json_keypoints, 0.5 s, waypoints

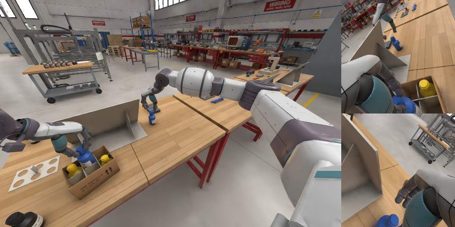R 846 -313 998, 0 0 -100, 92 40 0, 54, tips 21 21 153, 30 95 155, 6 95 154. L 667 87 1024, 1 1 -100, -52 85 0, 19, tips 22 -38 153, 30 -75 154, 6 -80 154. Base. Head -34 34. Camera 208 -50 1412, 68 -46 -57, -56 -83 0
{"right": {"points": [846.6, -312.9, 1117.5, 812.2, -327.9, 997.7, 880.0, -298.0, 997.4], "thumb": [20.9, 20.6, 153.3], "index": [30.0, 95.2, 154.7], "middle": [6.1, 95.1, 154.4]}, "left": {"points": [666.4, 86.5, 1144.0, 657.2, 104.0, 1024.0, 677.5, 70.7, 1024.0], "thumb": [21.6, -37.8, 152.8], "index": [30.0, -74.7, 153.9], "middle": [5.5, -79.8, 153.8]}, "base": [0.0, 0.0, 0.000], "head": [-0.599, 0.602]}

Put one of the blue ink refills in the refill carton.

{"right": {"points": [847.9, -315.9, 1098.5, 815.9, -329.8, 978.7, 879.0, -302.1, 978.4], "thumb": [21.3, 24.0, 153.3], "index": [30.0, 92.8, 154.7], "middle": [6.1, 94.1, 154.4]}, "left": {"points": [665.9, 85.8, 1108.1, 660.5, 97.0, 988.1, 673.2, 76.2, 988.1], "thumb": [22.6, -51.8, 148.8], "index": [29.5, -66.2, 151.1], "middle": [6.0, -73.1, 151.2]}, "base": [0.1, 0.0, 0.000]}
